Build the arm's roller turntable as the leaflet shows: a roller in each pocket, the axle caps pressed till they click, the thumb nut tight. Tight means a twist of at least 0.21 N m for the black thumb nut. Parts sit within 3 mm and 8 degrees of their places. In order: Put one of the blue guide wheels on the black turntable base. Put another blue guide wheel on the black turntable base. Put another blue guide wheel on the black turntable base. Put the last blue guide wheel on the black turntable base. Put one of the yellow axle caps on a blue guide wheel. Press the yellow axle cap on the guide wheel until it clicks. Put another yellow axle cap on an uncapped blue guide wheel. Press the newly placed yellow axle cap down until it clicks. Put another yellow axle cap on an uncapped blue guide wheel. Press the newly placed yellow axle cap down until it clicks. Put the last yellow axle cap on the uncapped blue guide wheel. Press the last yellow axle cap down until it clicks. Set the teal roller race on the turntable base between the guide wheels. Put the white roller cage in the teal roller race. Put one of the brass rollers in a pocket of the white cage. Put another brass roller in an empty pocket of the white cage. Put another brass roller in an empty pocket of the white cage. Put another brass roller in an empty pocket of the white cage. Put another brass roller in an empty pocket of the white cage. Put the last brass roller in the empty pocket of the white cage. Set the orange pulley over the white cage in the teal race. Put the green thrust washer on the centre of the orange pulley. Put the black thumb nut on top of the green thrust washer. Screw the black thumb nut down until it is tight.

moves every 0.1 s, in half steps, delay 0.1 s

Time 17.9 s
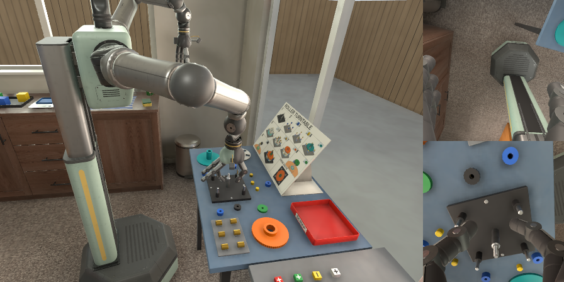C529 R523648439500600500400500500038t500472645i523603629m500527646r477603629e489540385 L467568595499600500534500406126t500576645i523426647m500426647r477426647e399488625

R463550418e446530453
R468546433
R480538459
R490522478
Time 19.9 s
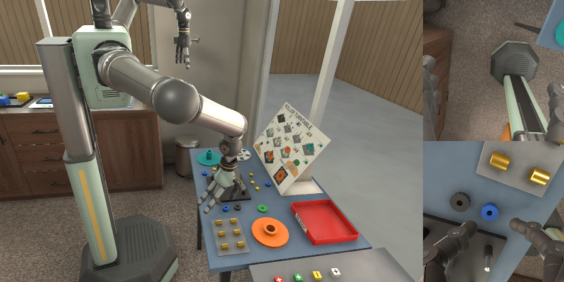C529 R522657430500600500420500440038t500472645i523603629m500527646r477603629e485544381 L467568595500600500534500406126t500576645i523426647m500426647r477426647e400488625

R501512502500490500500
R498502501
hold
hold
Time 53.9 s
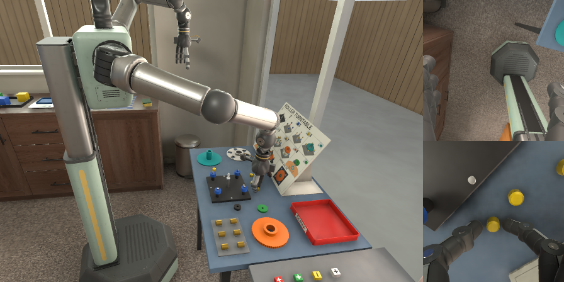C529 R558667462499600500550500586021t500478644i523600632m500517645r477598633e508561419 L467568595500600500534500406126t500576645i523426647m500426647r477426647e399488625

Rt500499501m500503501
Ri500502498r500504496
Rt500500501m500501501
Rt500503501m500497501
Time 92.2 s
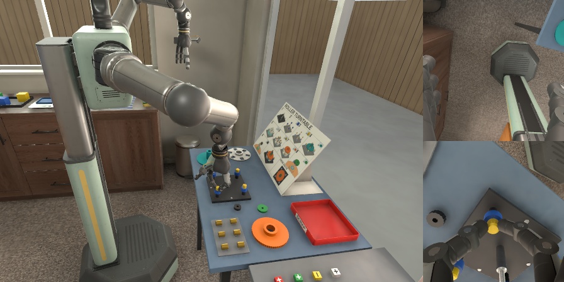C529 R514654446500600500424500565010t500485644i523593637m500512646r477592637e490548385 L467568595500600500534500406126t500576645i523426647m500426647r477426647e399488625

Rt500509497i500497502m500485494
R498498501t500503499i500503498m500495498r500502499
Rt500499500m500501500r500504498
Ri500504498
R498500501t500499500
Rt500499500m500500499
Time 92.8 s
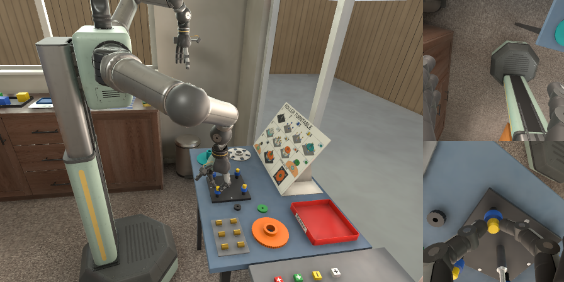C529 R514654446500600500424500565013t500483645i523593637m500514647r477591638e490548385 L467568595500600500534500406126t500576645i523426647m500426647r477426647e399488625

R496496502t500497500m500503500
R497476512500496500500t500493500i500504497m500508500r500504497
R496458529500490500500t500491500i500508494r500507495
R495466558500482500500t500495500r500508494
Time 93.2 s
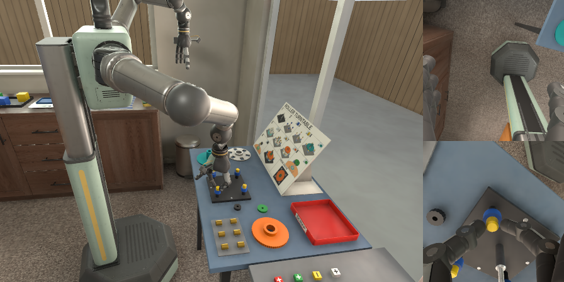C529 R514651448500600500422500563022t500479645i523593637m500519646r477593637e491547386 L467568595500600500534500406126t500576645i523426647m500426647r477426647e399488625

R493484588500474500500t500498500i500507494m500502500r500507494
R493500601500470500500i500504497e564502587
R493510601500470500500i500504496r500503497e559502591
R493512601500470500500
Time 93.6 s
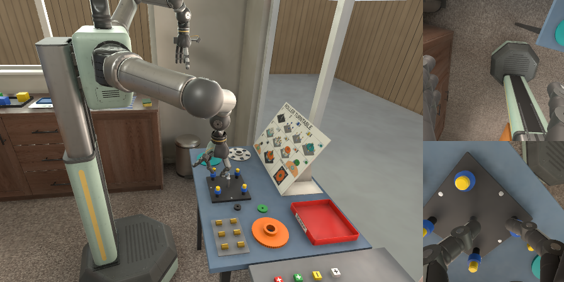C529 R513649466500600500411500546029t500476645i523600632m500522646r477601630e503547403 L467568595500600500534500406126t500576645i523426647m500426647r477426647e400488625

R492514599500470500500
R491520597500470500500
R492526588500472500500i500501499
R495532564502480499500
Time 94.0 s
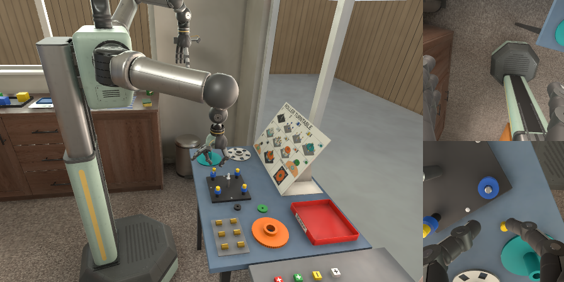C529 R511653488499600499403500525029t500476645i523602629m500522646r477602629e511551424 L467568595500600500534500406126t500576645i523426647m500426647r477426647e399488625

R497536535502490499500
R497522512502496499500
R498506501
hold
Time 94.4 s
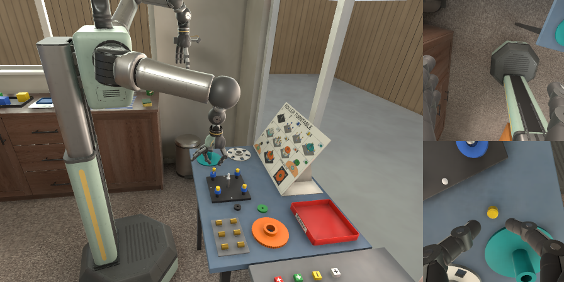C529 R511659495500600500402500518029t500476645i523602629m500522646r477602629e512554430 L467568595500600500534500406126t500576645i523426647m500426647r477426647e399488625

hold
R498516496
R497532495
R497536495
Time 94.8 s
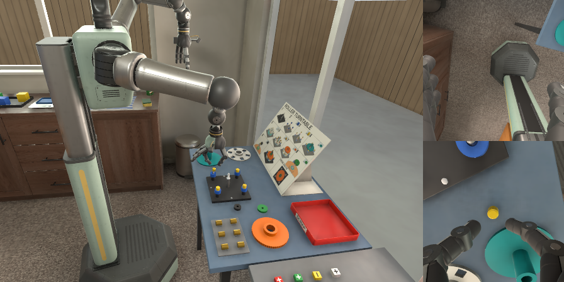C529 R511662495500600500402500518029t500476645i523602629m500522646r477602629e512556430 L467568595500600500534500406126t500576645i523426647m500426647r477426647e399488625

R498530496e500512509
R498518496
hold
hold
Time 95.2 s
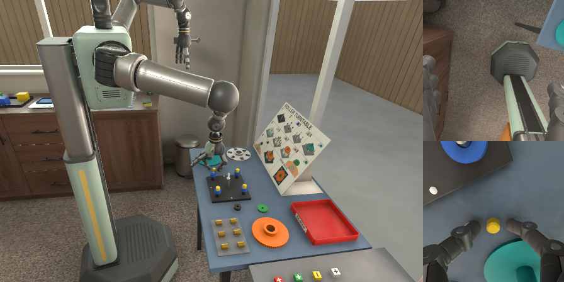C529 R511667494500600500402500518028t500476645i523602629m500522646r477602629e512558430 L467568595500600500534500406126t500576645i523426647m500426647r477426647e399488625

hold
Rt500501500m500499500
R497502499500498500500t500504500m500496500
hold
R497502499500500500500
Rt500504500m500496500
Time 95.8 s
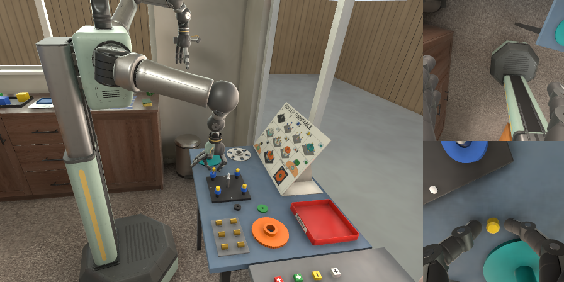C529 R511667494500600500402500517024t500478645i523602629m500519646r477602629e512558430 L467568595500600500534500406126t500576645i523426647m500426647r477426647e399488625

Rt500504500m500496500
Rt500504500
R497500499t500504500m500496500
R496496500t500505500m500496500
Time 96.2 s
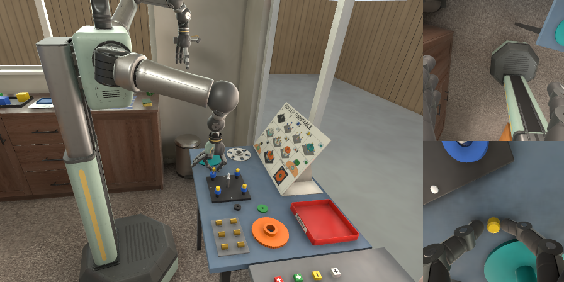C529 R511667494501600500402501518018t500480645i523602629m500515646r477602629e512558430 L467568595500600500534500406126t500576645i523426647m500426647r477426647e399488625

R496490497t500505500m500496500
R497474488t500505500m500496500
R497460475t500502499i500499501m500496498r500500501
R494452456t500504498i500496503m500491496r500497503
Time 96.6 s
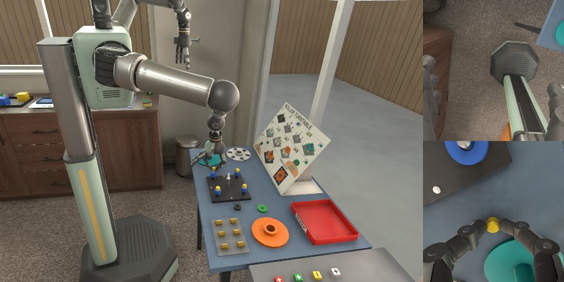C529 R511663493500600500402500517013t500483645i523602629m500514647r477602629e511555427 L467568595500600500534500406126t500576645i523426647m500426647r477426647e399488625

R495448438t500505497i500494505m500490495r500494505
R493450430t500507497i500494505m500490496r500494505
R493458430i500494505m500491497r500494505
R494478445i500494505r500494505
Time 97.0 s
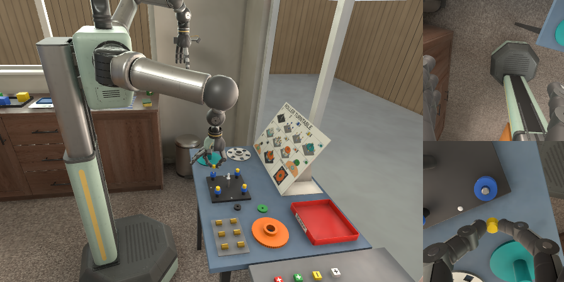C529 R510652480500600501402500518011t500483645i523597634m500512646r477597634e507548411 L467568595500600500534500406126t500576645i523426647m500426647r477426647e399488625

R495496462t500506498i500493504r500493505
R498502481i500493504r500493505
R499500494498500501500i500493504r500494504
Ri500493504r500494503
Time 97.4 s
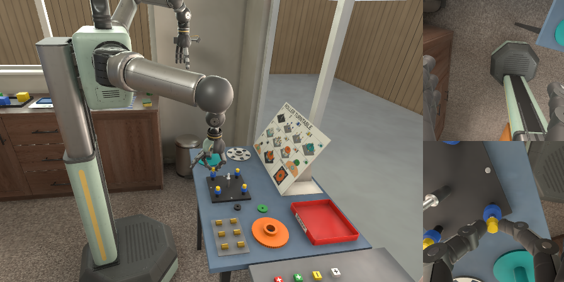C529 R509651473500600500402500517011t500483644i523588639m500512646r477590639e505548407 L467568595500600500534500406126t500576645i523426647m500426647r477426647e399488625

hold
R497500499i500494503r500497502
R497504499i500494503r500495502
R497506499
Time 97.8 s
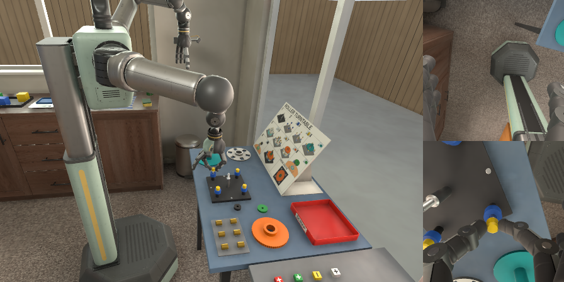C529 R509651473500600500402500518011t500483644i523582643m500512646r477585642e505548407 L467568595500600500534500406126t500576645i523426647m500426647r477426647e399488625

R497508499r500497501
R497508499r500497501
R498506501
R500506500
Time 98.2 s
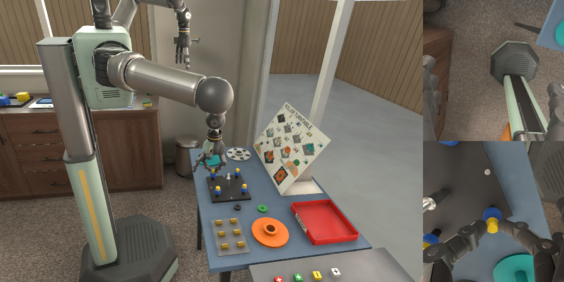C529 R509653473500600500402500518011t500483644i523578645m500512646r477579644e505549407 L467568595500600500534500406126t500576645i523426647m500426647r477426647e399488625

R499506498
R497506499
hold
hold
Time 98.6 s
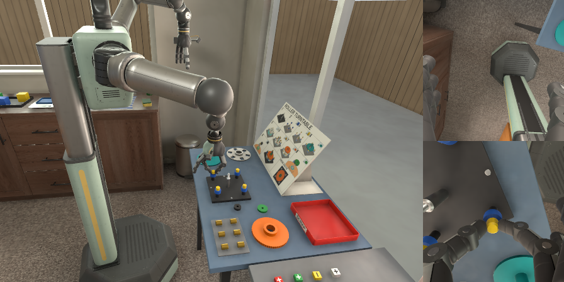C529 R509655473500600500402500518011t500484644i523578645m500512646r477578645e505550407 L467568595500600500534500406126t500576645i523426647m500426647r477426647e399488625

Rt500505499m500493498
Rt500502499m500498499
Rt500499500m500501500
hold
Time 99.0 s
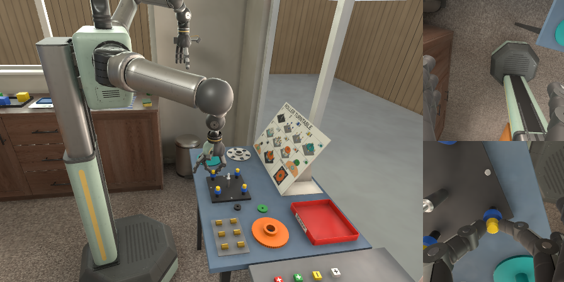C529 R509655473500600500402500518013t500483645i523578645m500513646r477578645e505550407 L467568595500600500534500406126t500576645i523426647m500426647r477426647e399488625

R497496499t500499500m500501500e503494505
R497490499t500499500m500501500e503490505
R498490501t500498500m500502500
hold
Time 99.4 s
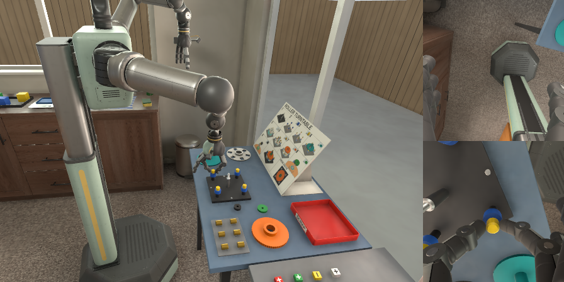C529 R509653473500600500402500518016t500481645i523578645m500515646r477578645e505548408 L467568595500600500534500406126t500576645i523426647m500426647r477426647e399488625

Ri500503499r500503499
Ri500512493m500502500r500512494
Rt500501500i500524484m500499500r500524485
Rt500504500i500521486m500496500
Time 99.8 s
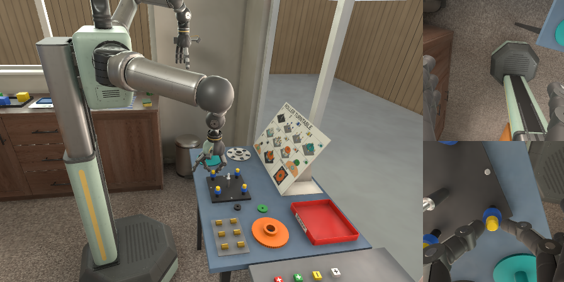C529 R509653473500600500402500518018t500480645i523589639m500516646r477590639e505548408 L467568595500600500534500406126t500576645i523426647m500426647r477426647e399488625

hold
Rt500504500m500496500
Rt500499500m500499500
Rt500506498i500499501m500490496r500500499
Rt500513494i500496504m500480490r500497502
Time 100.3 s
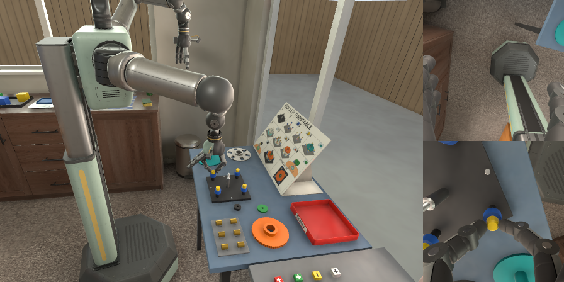C529 R509653473500600500402500518013t500483645i523603629m500513647r477601631e505548408 L467568595500600500534500406126t500576645i523426647m500426647r477426647e399488625

R499502498t500519491i500493506m500473485r500494505
R499504498i500493506m500476488r500494505
R497508499t500513495i500494505m500483492r500496503
R499510498t500508497i500495504m500489496r500499501
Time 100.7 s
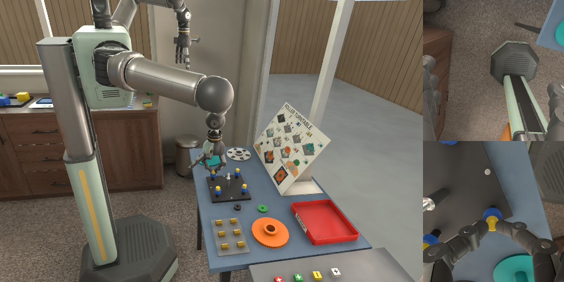C529 R509653473500600500402500518007t500485644i523596635m500510644r477593637e505549408 L467568595500600500534500406126t500576645i523426647m500426647r477426647e399488625

R499510498t500504499i500498501m500496499r500501499
Rt500503499i500501499r500503497
Ri500503497r500504497
hold
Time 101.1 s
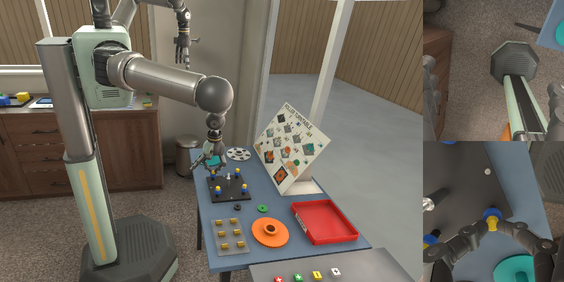C529 R509654473500600500402500518009t500485644i523591638m500512645r477591638e505549408 L467568595500600500534500406126t500576645i523426647m500426647r477426647e400488625

Rt500503499i500504497m500496499r500504497
R497504499t500501500i500501499m500498500r500499501
R497500499t500499500i500500501m500501500r500496503
hold
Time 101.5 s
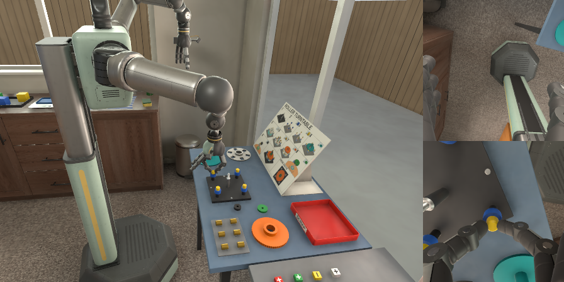C529 R509654473500600500402500518010t500484644i523591639m500512645r477594636e505549408 L467568595500600500534500406126t500576645i523426647m500426647r477426647e400488625

Rt500499500i500501499m500501500
R497504499t500499500i500501500m500501500
R497506499t500498500i500501499m500502500
hold
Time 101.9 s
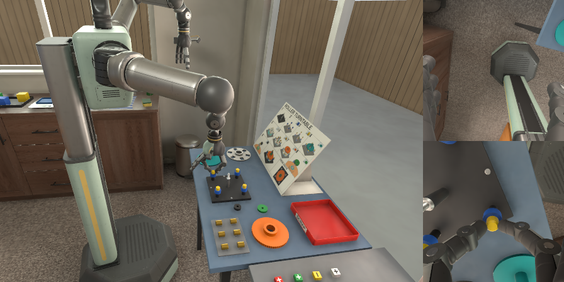C529 R509654473500600500402500518013t500483644i523592638m500513645r477591638e505549408 L467568595500600500534500406126t500576645i523426647m500426647r477426647e399488625

hold
hold
Rt500499501i500515488m500502502r500511491
Rt500503501m500499502
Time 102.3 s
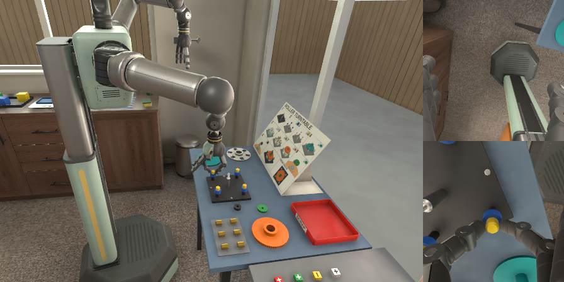C529 R509655473500600500402500518016t500481644i523587641m500515645r477592638e505549408 L467568595500600500534500406126t500576645i523426647m500426647r477426647e399488625

Rm500498501
Rt500504500m500495500
Rt500501499m500498499
Rt500505498i500503497m500492497r500500499
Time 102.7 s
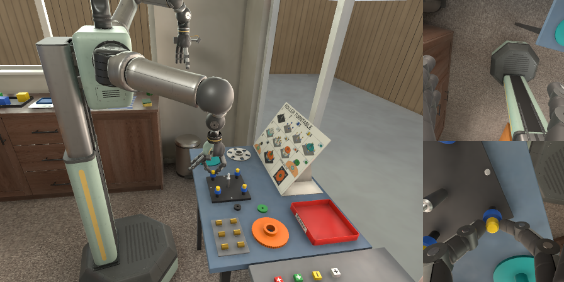C529 R509655473500600500402500518013t500483645i523598633m500513647r477601630e505549408 L467568595500600500534500406126t500576645i523426647m500426647r477426647e399488625

R497498499t500510496i500500499m500485493r500497503
R497496499t500513495i500497503m500481491r500494505
R499494498i500496503r500493505
Rt500514495i500496503m500482492r500493505
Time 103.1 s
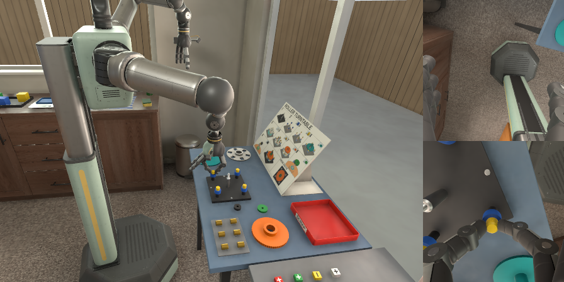C529 R509655473500600500402500518010t500484645i523594636m500512646r477595635e505549408 L467568595500600500534500406126t500576645i523426647m500426647r477426647e399488625

Ri500496503r500493505
Ri500495503r500493504
R497496499t500510496i500498502m500485494r500496503
R497498499t500503499i500501499m500495498r500501499
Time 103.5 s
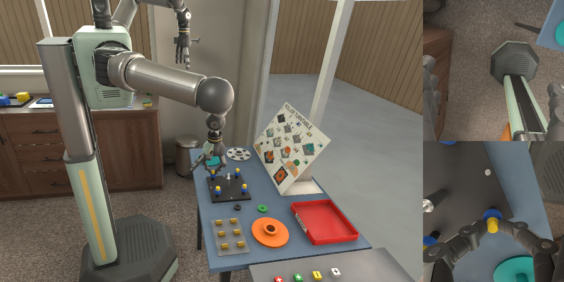C529 R509655473500600500402500518011t500484645i523589640m500512646r477588641e505549408 L467568595500600500534500406126t500576645i523426647m500426647r477426647e399488625

R497500499t500499500i500504498m500500499r500505497
Rm500500499r500504497
Rt500499500m500501500
Rt500499500
R497496504t500497500m500503500
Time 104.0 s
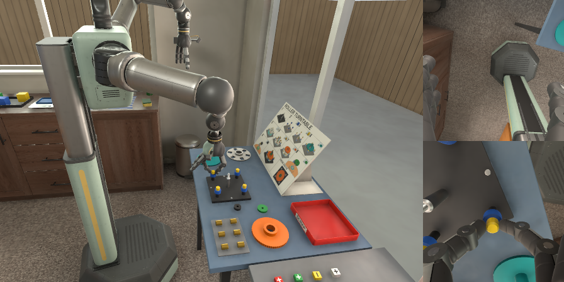C529 R509655473500600500402500518014t500482645i523591639m500514646r477592638e505549408 L467568595500600500534500406126t500576645i523426647m500426647r477426647e399488625

R495482522500498500500t500493500i500505496m500508500r500504497
R495468545500496500500t500488499i500508494m500511500r500507495
R492472575500492500500t500487499m500512500r500508494
R490482598500490500500t500492500i500505496r500506495
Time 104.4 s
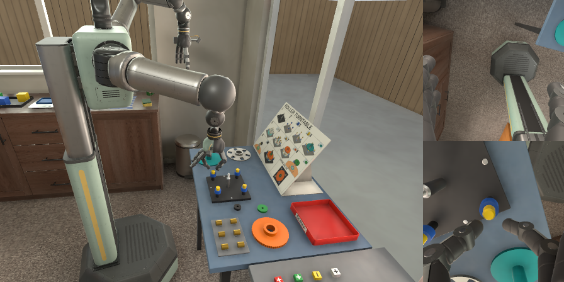C529 R509650480500600500401500515030t500475645i523594636m500522646r477597634e509548416 L467568595500600500534500406126t500576645i523426647m500426647r477426647e399488625

R489490607500490500500t500497500i500504496r500504497e531496610
R487494606500488500500i500505496
R489496607502488499500i500505495r500503497
R488500599500490500500r500502498
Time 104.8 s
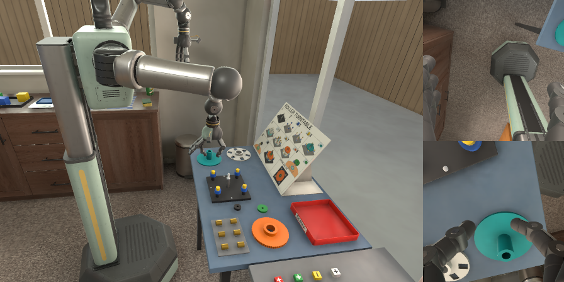C529 R506649503500600500400500506041t500469645i523600631m500528646r477601630e514548439 L467568595500600500534500406126t500576645i523426647m500426647r477426647e399488625

R490506580500490500500
R493514554
R497510526502498499500
hold
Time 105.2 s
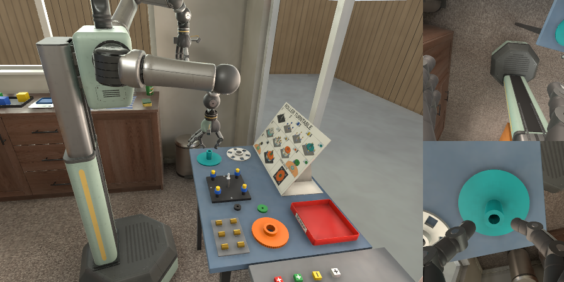C529 R505651519500600499400500501042t500469645i523602629m500528646r477603629e514550453 L467568595500600500534500406126t500576645i523426647m500426647r477426647e399488625

R498498496
hold
hold
hold
